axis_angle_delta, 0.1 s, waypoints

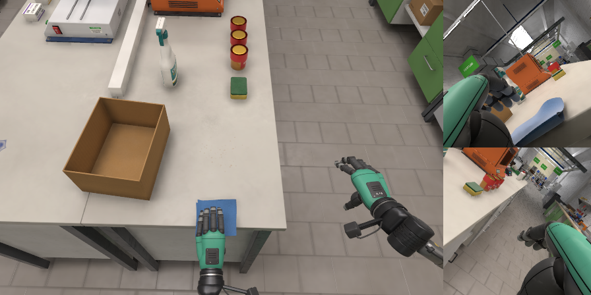R 468 -197 152, 41 6 -91, 90 13 41, 96, tips 15 -12 123, 21 106 124, 4 106 125, -12 107 122, -28 104 102. L 391 141 29, 79 3 -61, -61 -1 -79, 70, tips 15 -4 125, 21 -89 125, 4 -89 125, -12 -90 122, -27 -91 109. Camera 142 138 832, 54 -1 -84, 2 -100 2

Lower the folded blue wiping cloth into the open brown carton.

right position: 0.0 0.0 0.0; rotation: -0.02 0.12 -0.99 0.6; thumb: 0.0 0.0 0.0; index: 0.0 -0.1 0.1; middle: 0.0 0.0 0.0; ring: 0.0 -0.1 0.0; little: 0.0 0.1 0.0
left position: -0.3 0.0 -0.3; rotation: 0.28 0.96 0.01 0.3; gripper: 6.1; thumb: 0.0 -0.4 0.0; index: 0.0 0.5 0.0; middle: 0.0 0.5 0.0; ring: 0.0 0.5 0.0; little: 0.0 0.5 0.1
